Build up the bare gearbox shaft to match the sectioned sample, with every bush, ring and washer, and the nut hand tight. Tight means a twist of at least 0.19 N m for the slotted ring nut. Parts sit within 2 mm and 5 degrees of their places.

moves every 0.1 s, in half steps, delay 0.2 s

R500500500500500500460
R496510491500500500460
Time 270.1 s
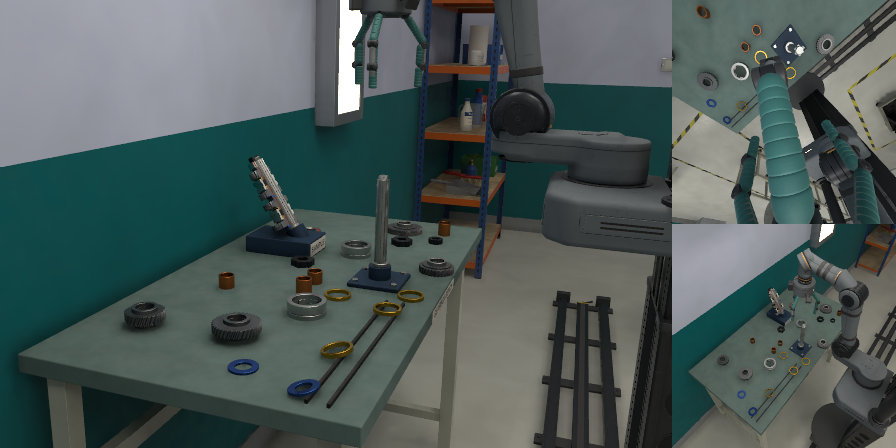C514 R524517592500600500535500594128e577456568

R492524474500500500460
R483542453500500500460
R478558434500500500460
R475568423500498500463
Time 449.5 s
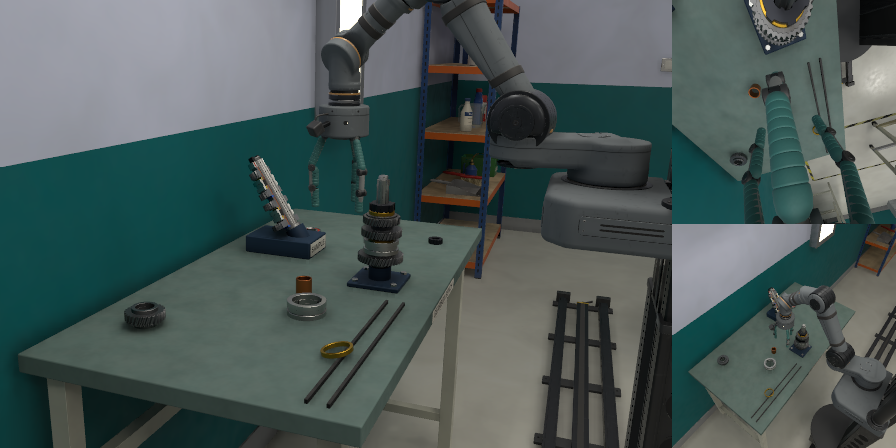C514 R505578586501600500600499505097e546468566

R458584453
R461578455
R467570458
R473558466
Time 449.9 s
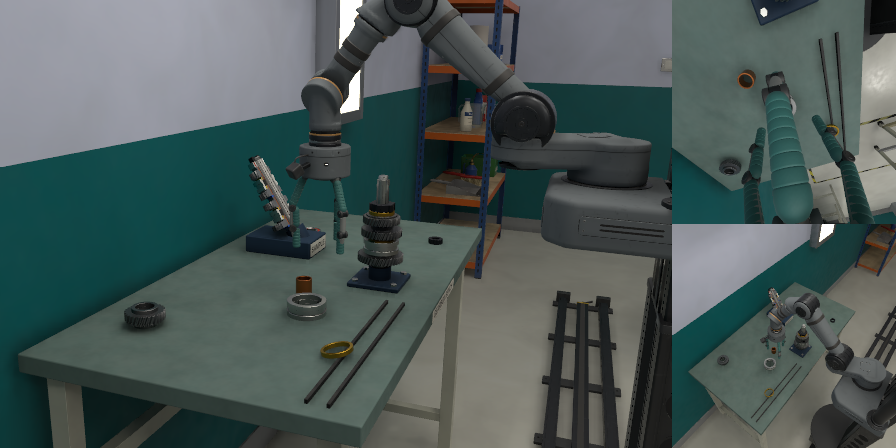C514 R496596575501600500600499505097e533479562

R477548475
R484532484
R490518490
R496508495
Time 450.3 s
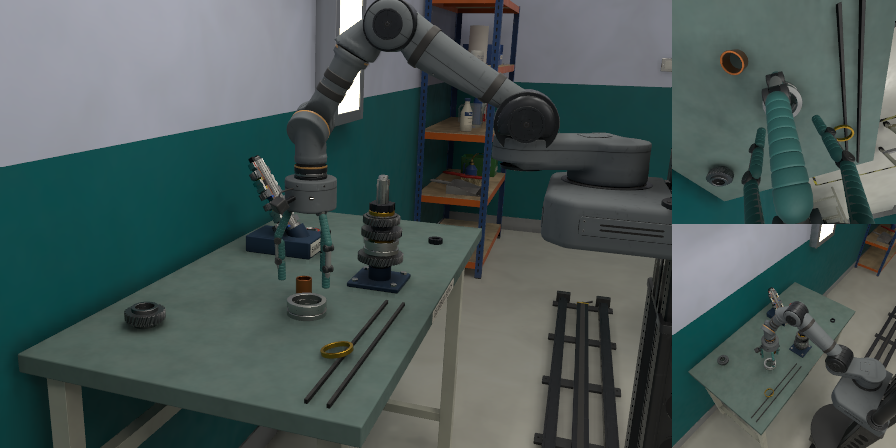C514 R489610568501600500600499505097e524489558

hold
hold
hold
R500512500
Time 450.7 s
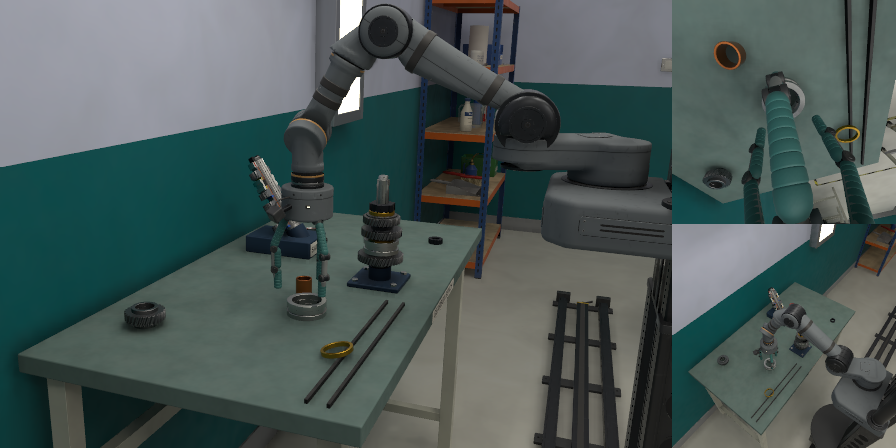C514 R488612566500600500600500505097e523491557

R498524499
R498530499
R498528499
R500520500
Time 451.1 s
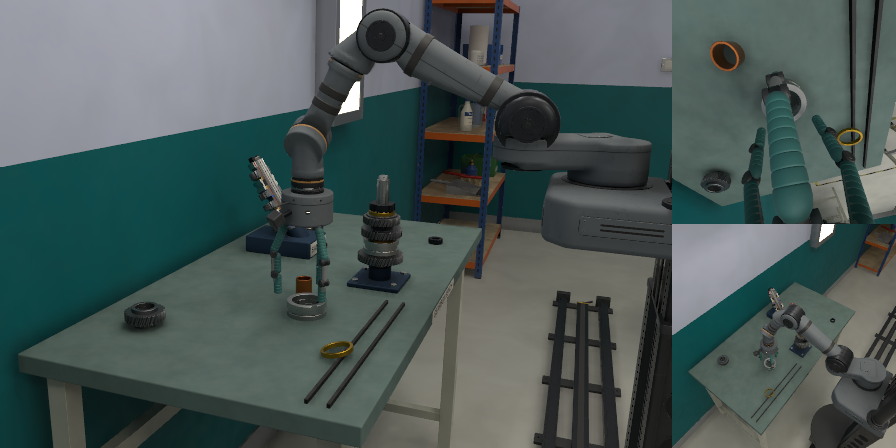C514 R488616566500600500600500505097e522493558

R502512501
hold
R500502500
hold
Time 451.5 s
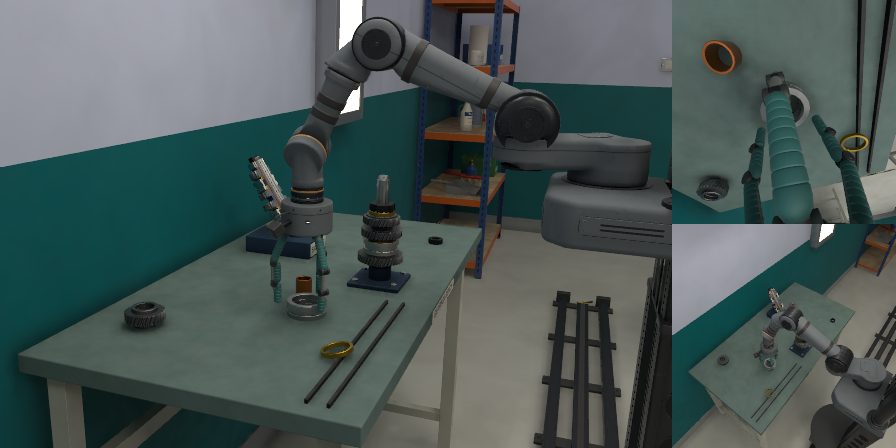C514 R488620566500600500600500505098e520497558

R500500500500500500473
hold
hold
hold
hold
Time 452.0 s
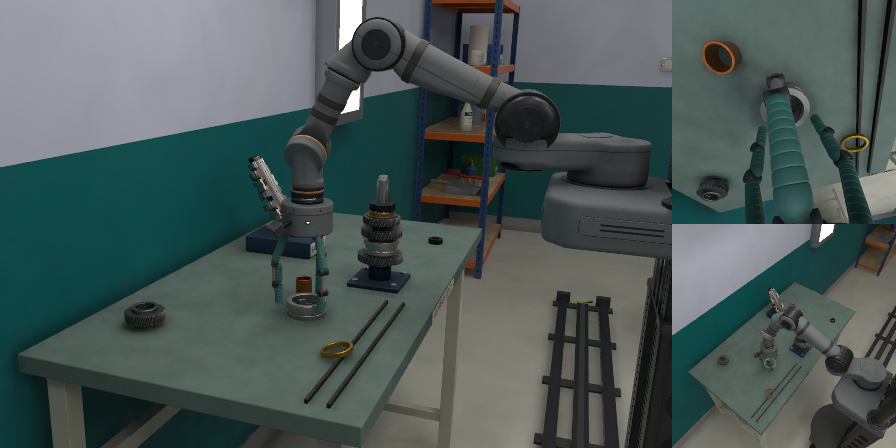C514 R488620566500600500600500505089e520497558

hold
hold
hold
R498500499500500500490
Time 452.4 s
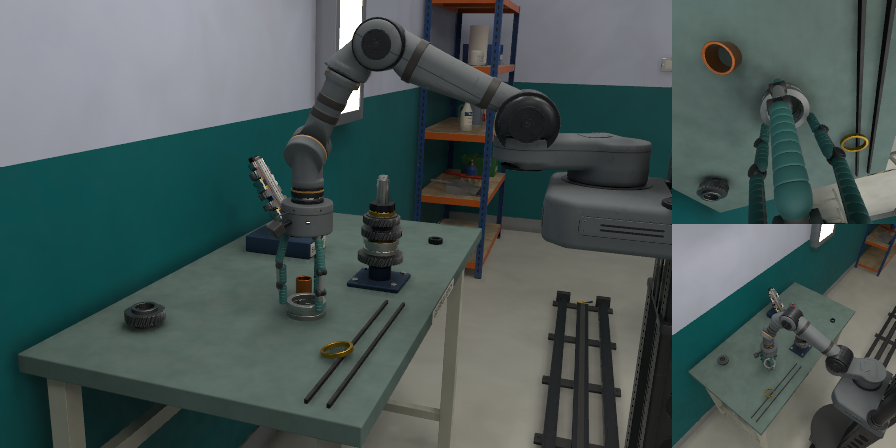C514 R488620566500600500600500505076e520497558

hold
hold
hold
hold
R502480501
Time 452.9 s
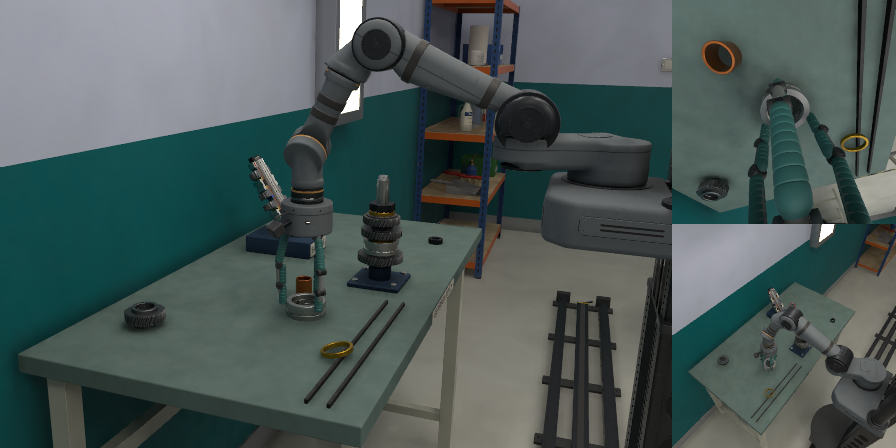C514 R488620566500600500600500505076e520497558

R504456505
R512428516
R523410527500502500500
R533404540500506500500
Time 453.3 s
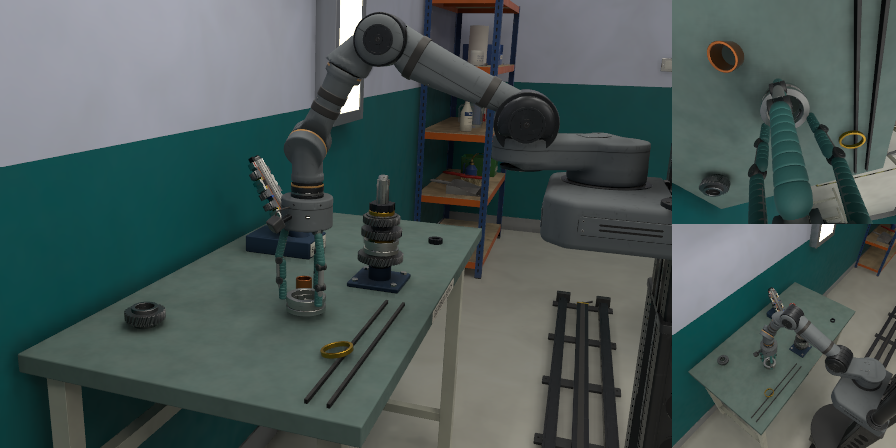C514 R488616566500600500600500505076e522493558

R537406544500506500500
R539408545498506499500
R540410546499508497500
R542410547501510498500
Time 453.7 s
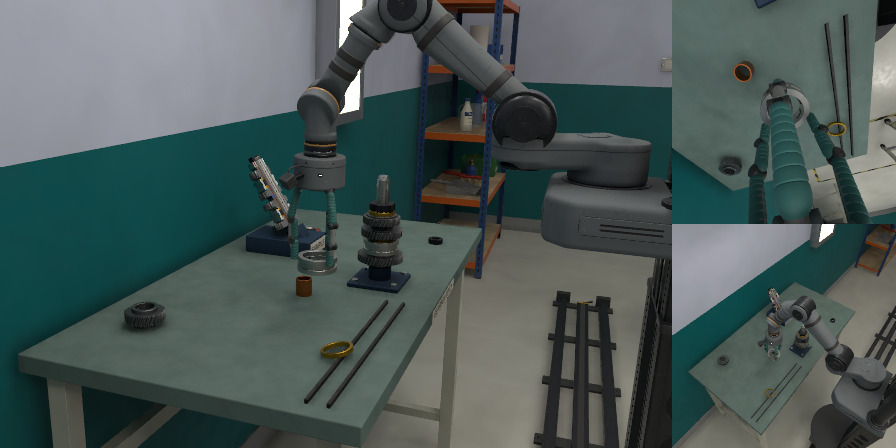C514 R494596574499600500600501502076e533478561

R539410548501510498500
R539410548500510500500
R540412551500508500500
R543414553500508500500
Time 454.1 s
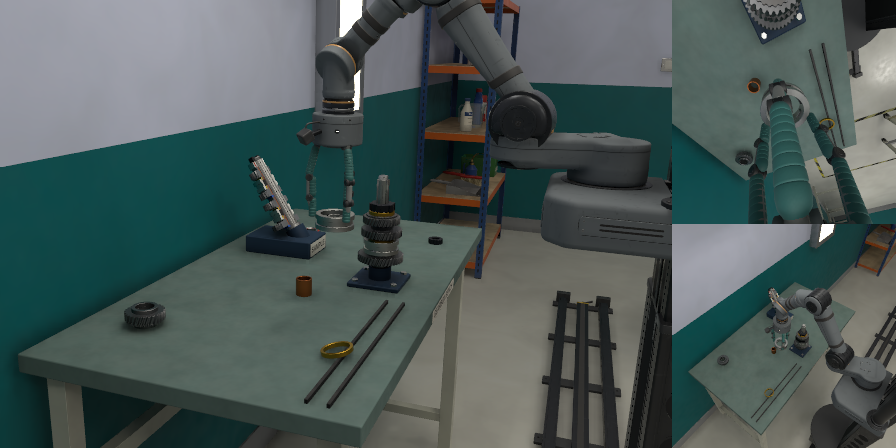C514 R503576584499600500600501496076e547468564

R546420557501510498500
R552432562499510497500
R554446566498508499500
R555470569500508500500
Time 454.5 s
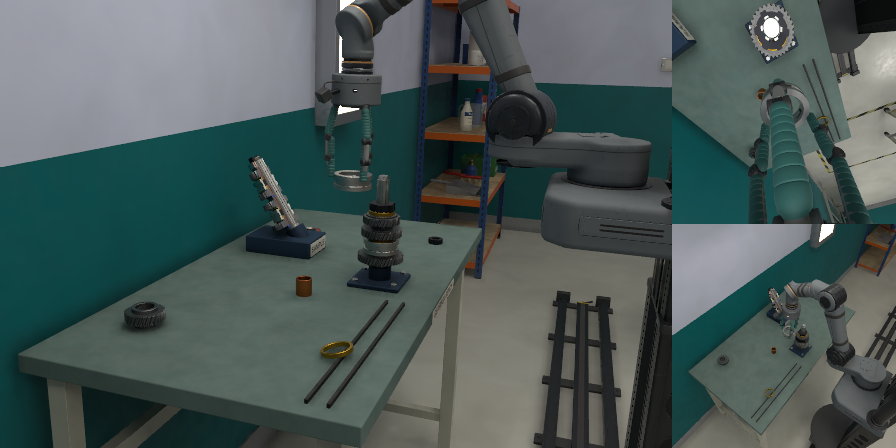C514 R512558595499600501599501489076e559461567

R554492566501508498500
R544510551
R531518539500502500500
R518518522
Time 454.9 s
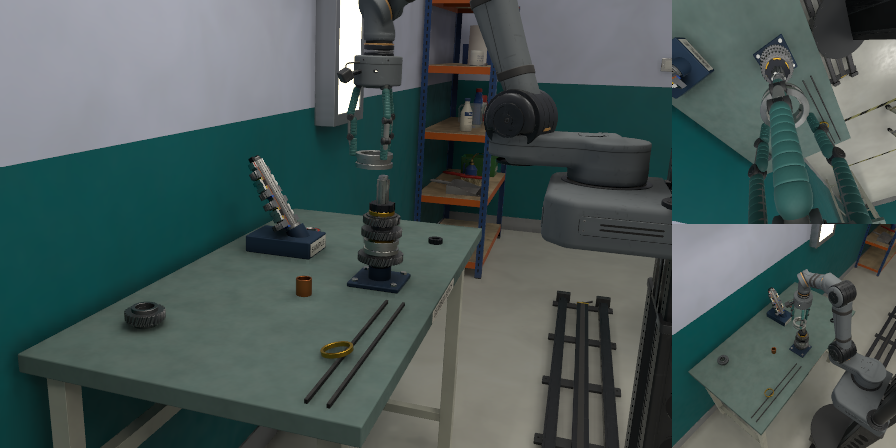C514 R524552610500600500599500483076e567460573

R508514507
hold
hold
hold
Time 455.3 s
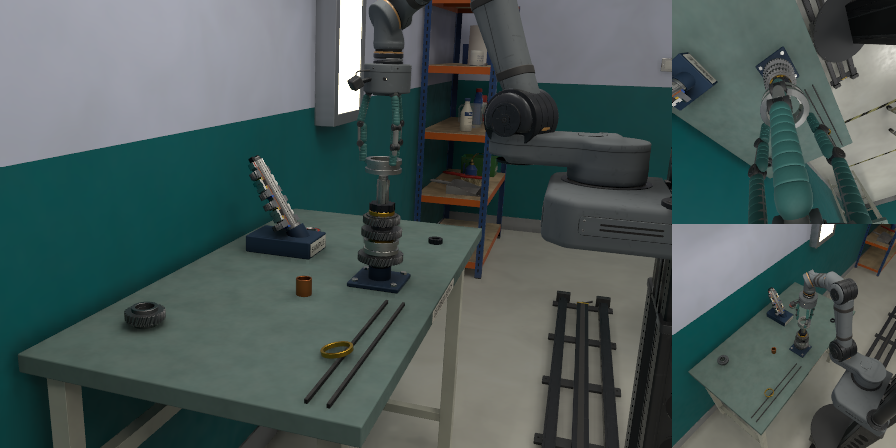C514 R528556615500600500598500482076e567460577

hold
R501520498
R501546498
R500558500
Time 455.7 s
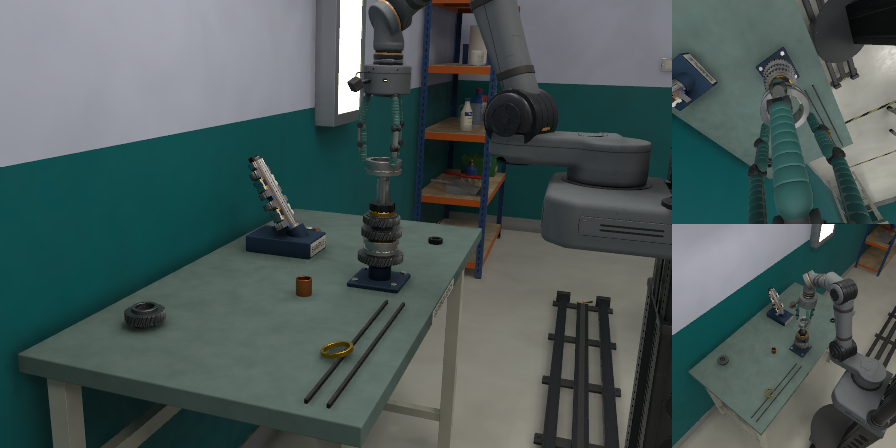C514 R528556615499600500598501483076e567460576

R500558500
R500546500
R501532498
R501518498
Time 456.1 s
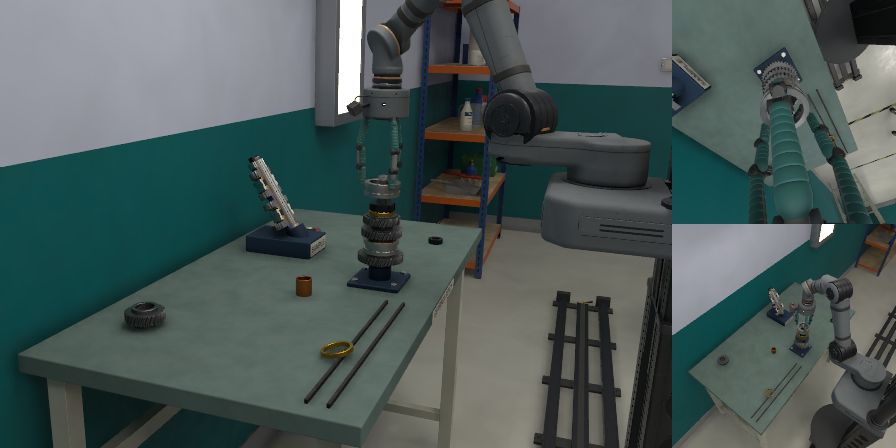C514 R528570615500600500598500483076e563463580

R501510498
hold
hold
hold
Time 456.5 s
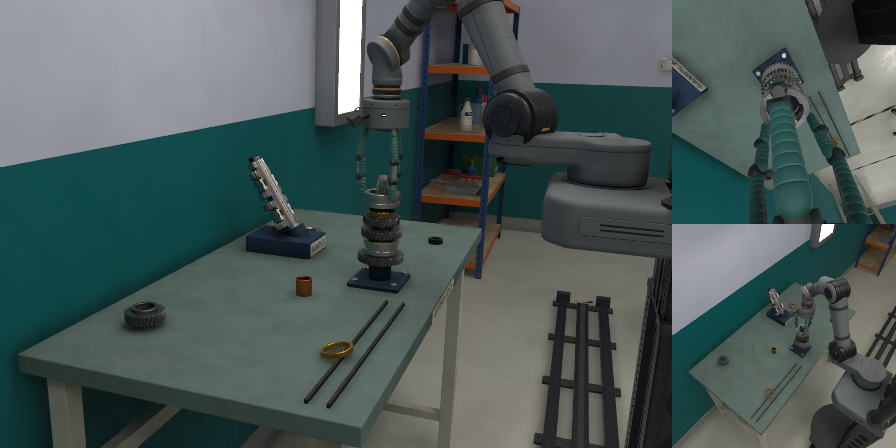C514 R528574615500600500598500482076e561464582

R500506500
R500516500
R500516500
R501512498
R501510498
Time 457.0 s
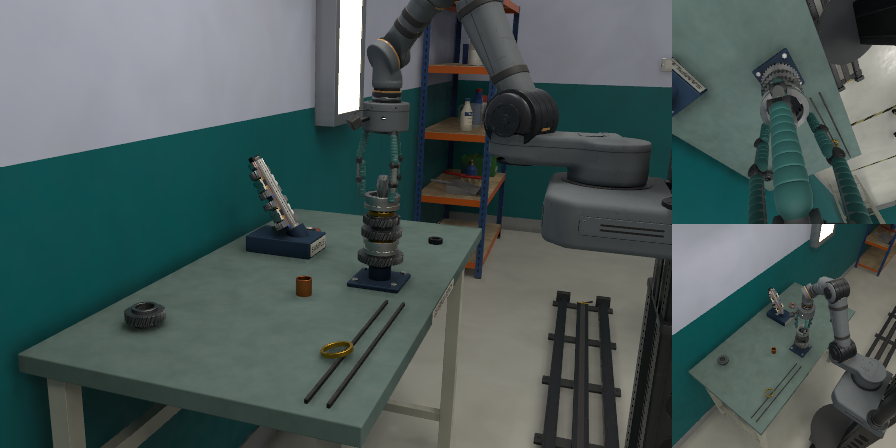C514 R528576615500600500598500482076e560465582

R500508500
hold
hold
R501502498502500501516
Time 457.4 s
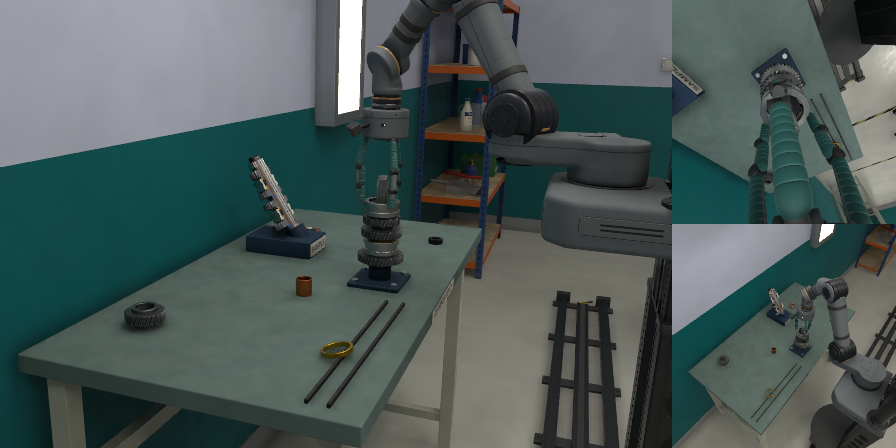C514 R528579615500600500598500482076e559466583

hold
hold
hold
hold
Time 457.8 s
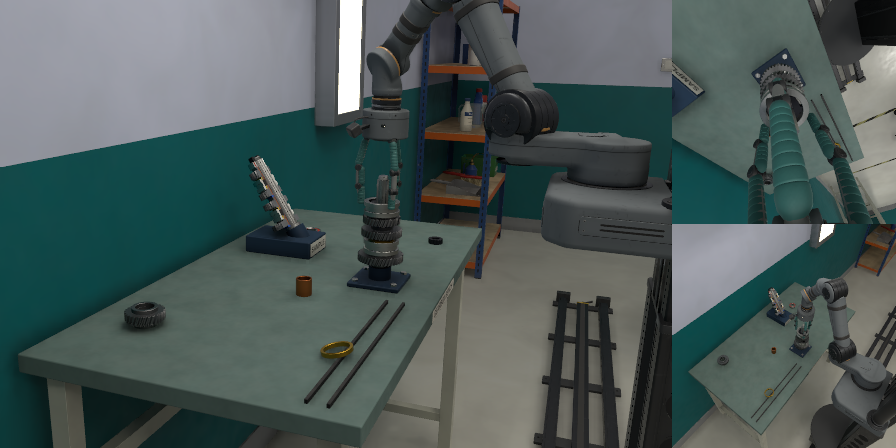C514 R528579615500600501598500483082e559466583

hold
hold
hold
R500478500498500499484
R500452500
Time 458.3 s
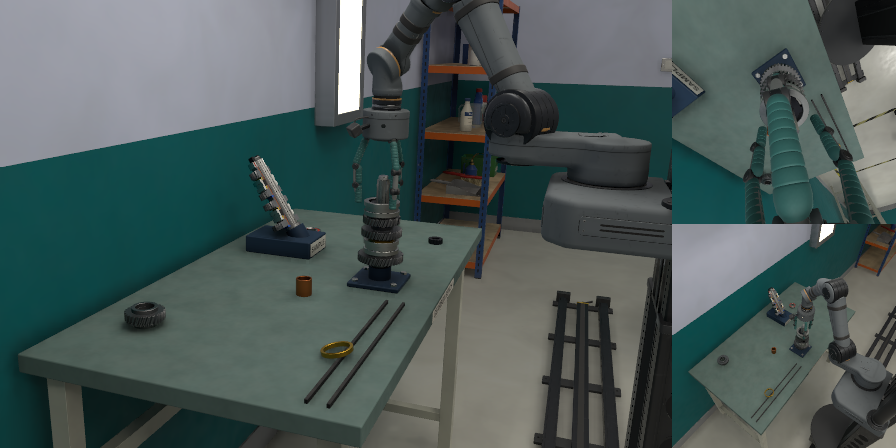C514 R528579615500600501598501482092e559466583

R499434502
R499428497500500500500
R497434489
R493448475
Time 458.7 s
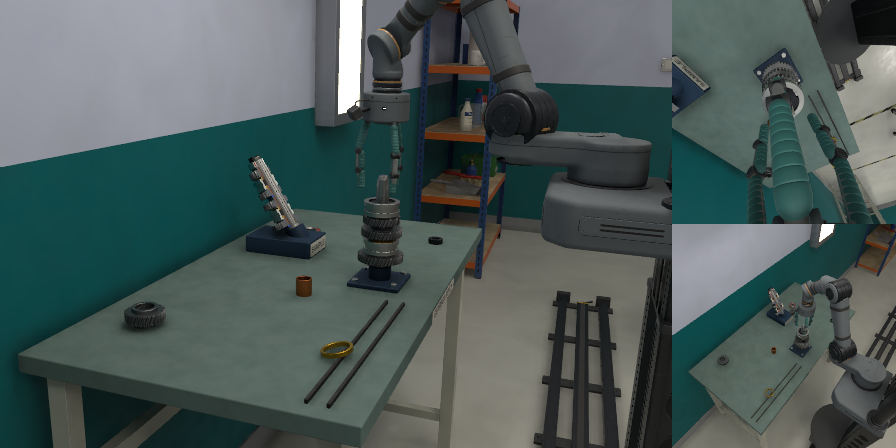C514 R528568615500600500598500482077e562463580

R485468445
R476486417
R474508402
R473528399
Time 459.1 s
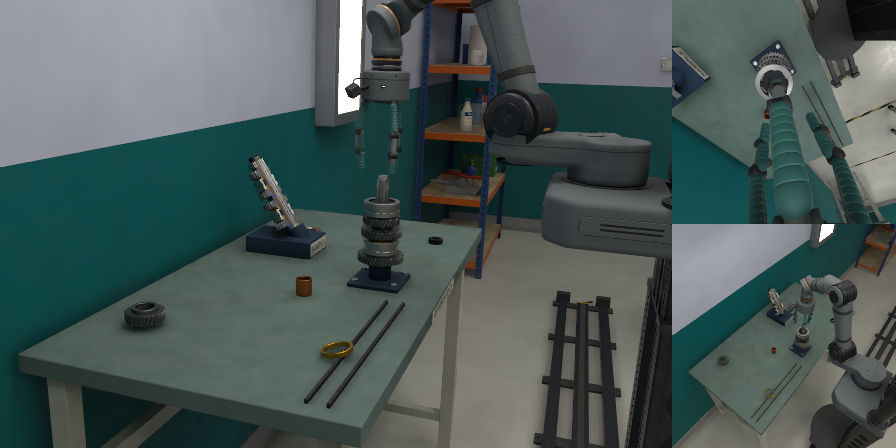C514 R526559606499600500598501482076e567460573

R474542404
R474550409
R476556410
R477560413
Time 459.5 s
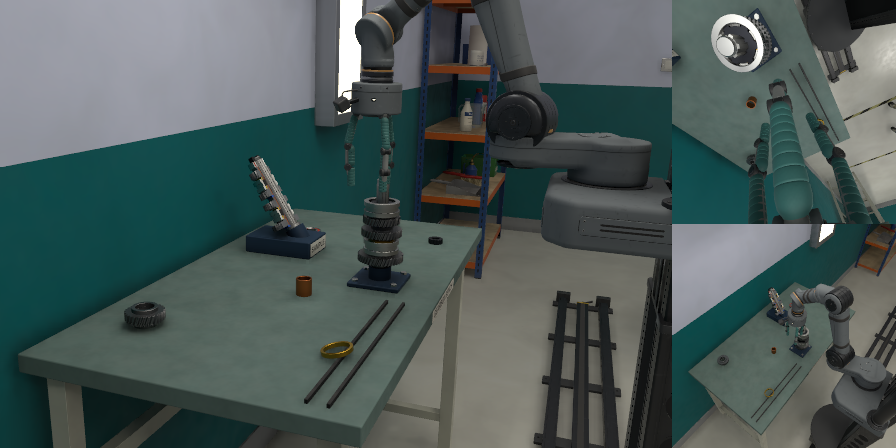C514 R520565585500600501598500482076e564459561

R477560415
R477560415
R477562415
R476562417
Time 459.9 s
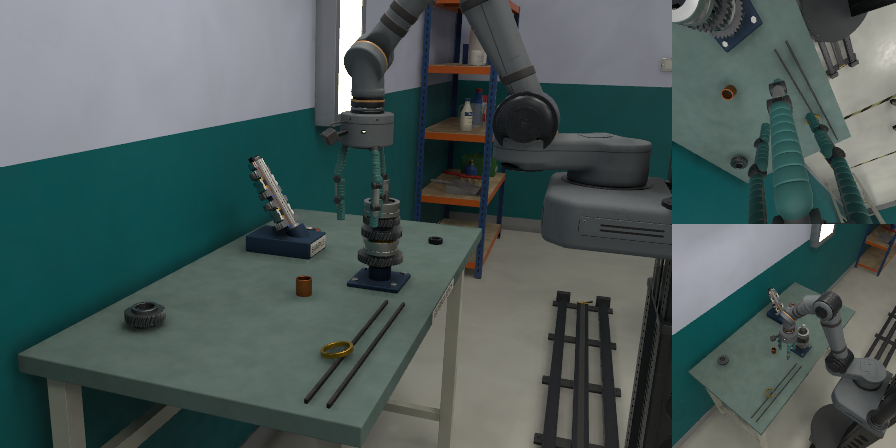C514 R515579566500600500598500482076e555462553

R476564417
R476564414
R476564414
R476562414
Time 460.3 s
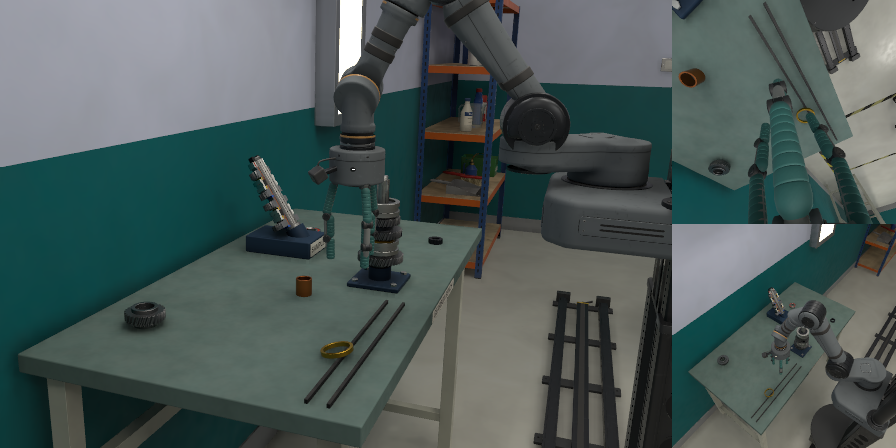C514 R510593547501600500598499482076e543469543

R479558421
R482552427
R484542440
R488532454
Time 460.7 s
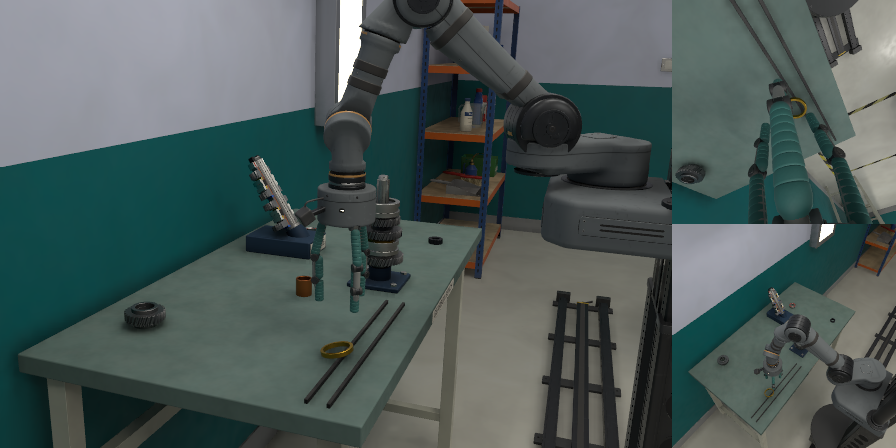C514 R506607529501600501598499482076e533479531

R490522469
R492512482
R496506491
hold
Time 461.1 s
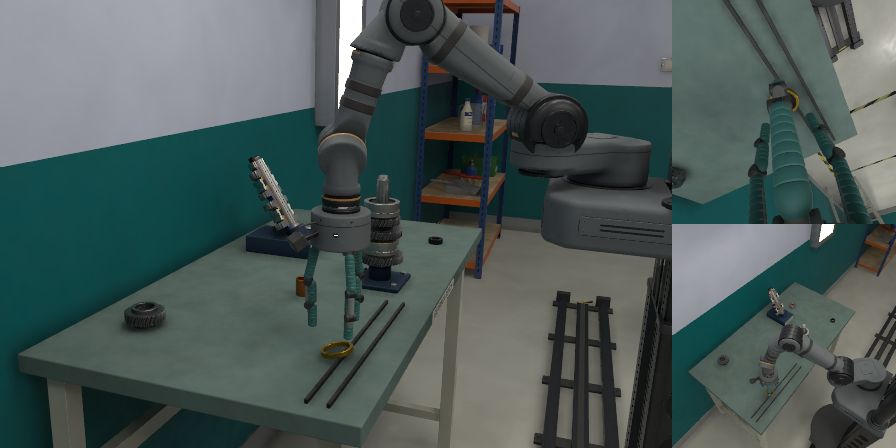C514 R503613520500600500598500482076e529486522

hold
hold
R496506502496500491500
R492512502491500479500
R489518503489500475500
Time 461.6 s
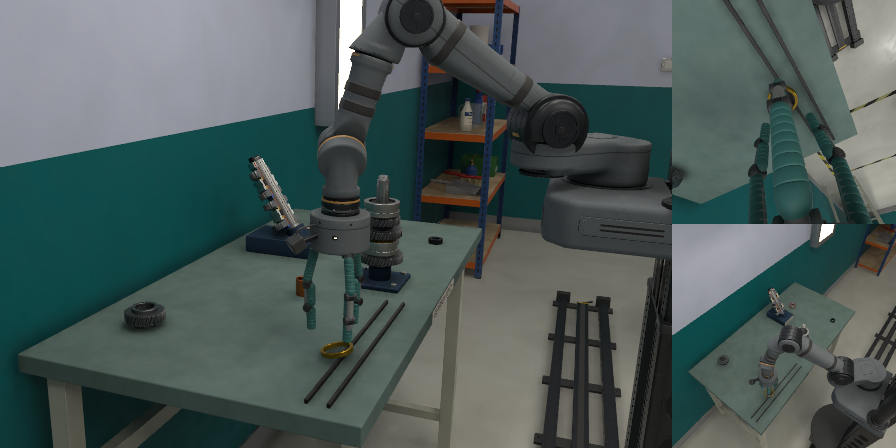C514 R503614519500600500598500482076e528486521

R492522502488500477500
R500522500492500486500
R504520498
R504518498
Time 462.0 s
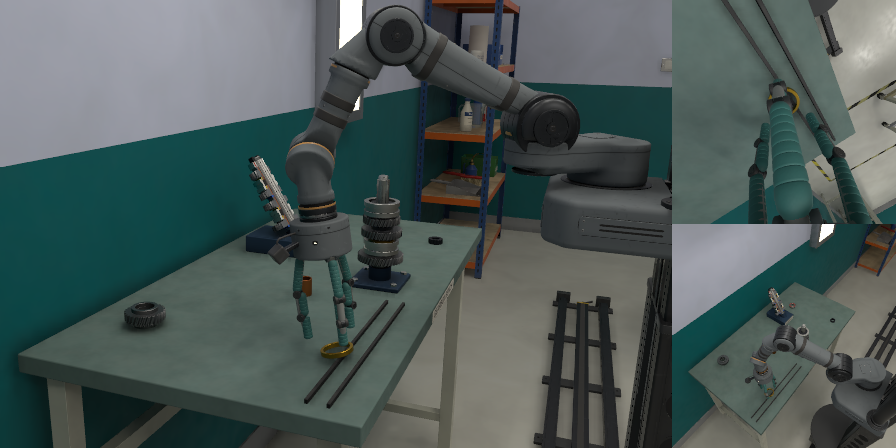C514 R501617520517598494597482483076e521495527

R503516499
R500510500
R500506500
hold
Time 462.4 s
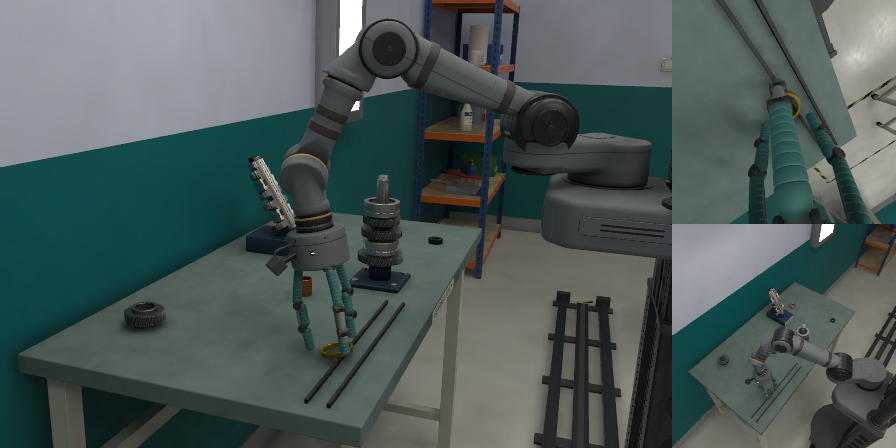C514 R502621519519598492597480483076e519499527

hold
hold
R500500500500500500473
hold
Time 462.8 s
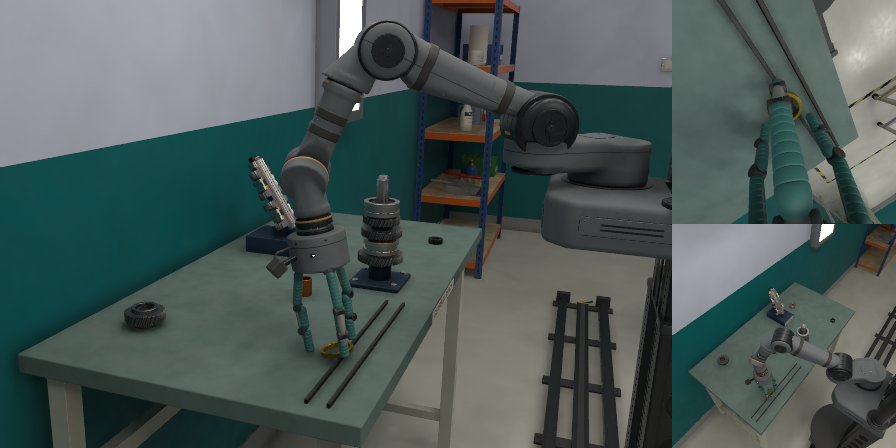C514 R502622519518598492597481483076e519499527

hold
hold
hold
hold
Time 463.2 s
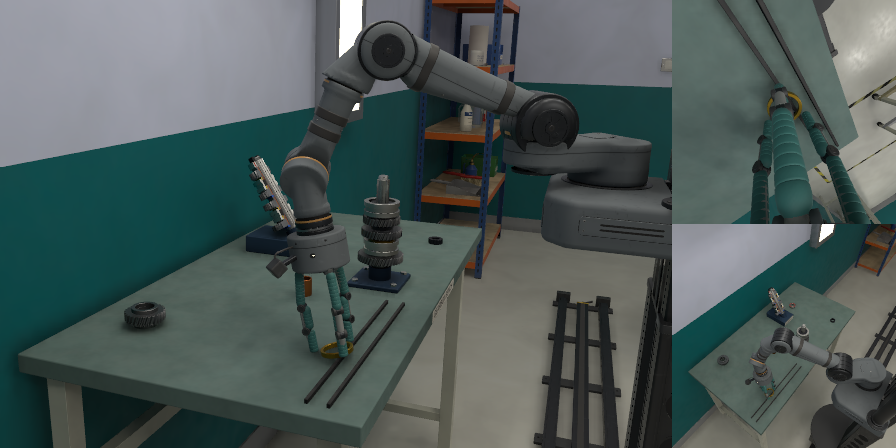C514 R502622519518598492597481483058e519499527

hold
hold
R500500500500500500490
hold
hold
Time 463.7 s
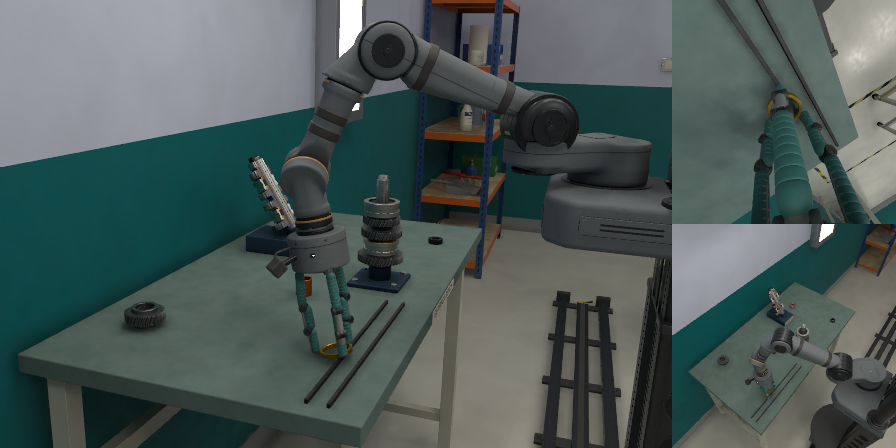C514 R502622519518598492597481483056e519499527

hold
hold
R502482501
R503462506
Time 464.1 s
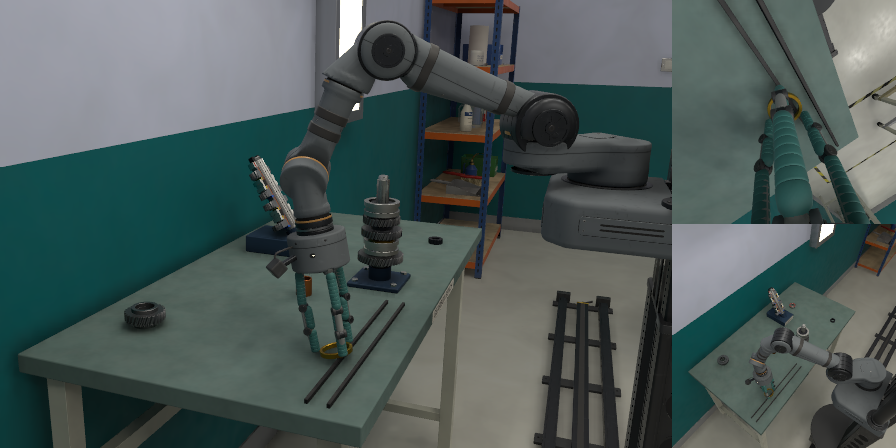C514 R502622519518598492597481483056e519499527

R509442528
R514432552
R520430569502500501500
R524434578502500501500
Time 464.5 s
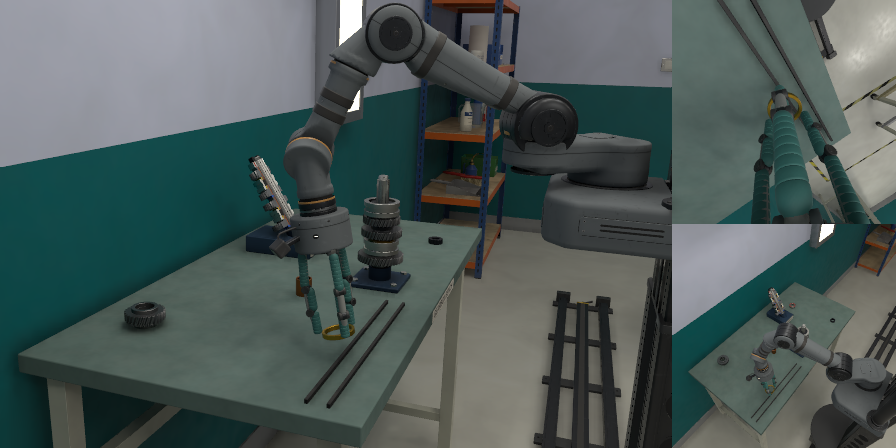C514 R503613523517598492597482483056e522493529

R525436584502500501500
R525438588503500502500
R524440590502500504500
R525440588502500504500
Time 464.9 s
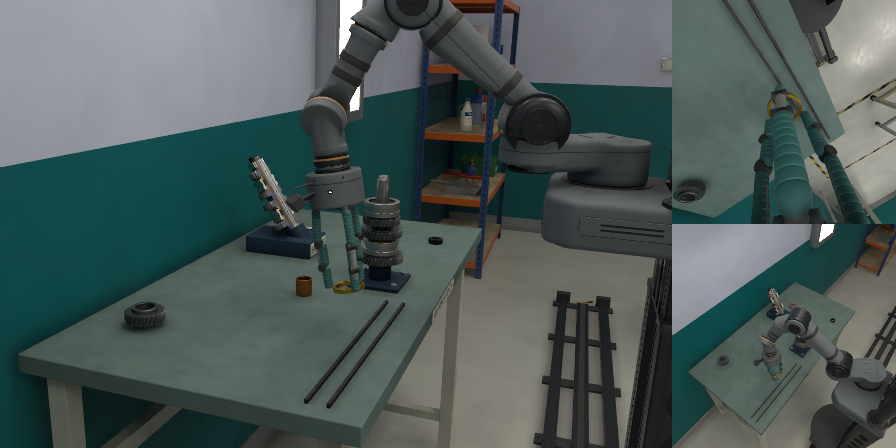C514 R508598541515599493597484483056e531479540

R525440588504500505500
R524440586504500505500
R524440586502500504500
R523440587502500504500
